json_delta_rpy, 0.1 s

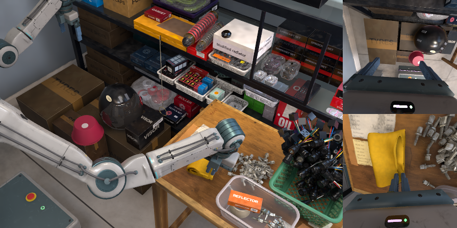R 528 -698 25, -2 21 -98, 24 -95 -20, 7. L 725 240 81, 0 0 -100, 0 -100 0, 110. Camera -96 -1052 977, 55 46 -70, 64 -77 -1

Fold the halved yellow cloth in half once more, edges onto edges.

{"right": {"position": {"x": -0.2, "y": -1.4, "z": -0.1}, "grip": 0.07}}
